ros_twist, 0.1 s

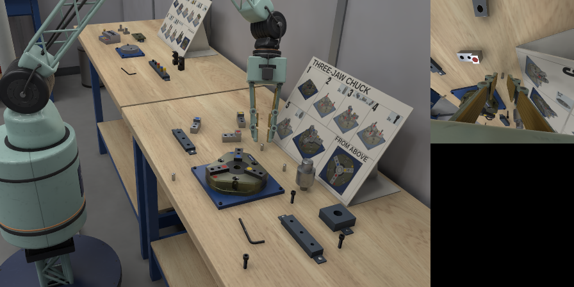R 689 -290 51, -19 -39 -90, 91 -42 0, 31. Base. Camera 54 -1352 717, 35 79 -50, 92 -39 3

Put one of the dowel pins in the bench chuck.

twist: {linear: {x: -0.009, y: -0.025, z: 0.023}, angular: {x: 0.61, y: -0.28, z: -0.12}}
gripper: {position: 0.031}
cmd_vel: {linear: {x: 0.000, y: 0.000}, angular: {z: 0.00}}
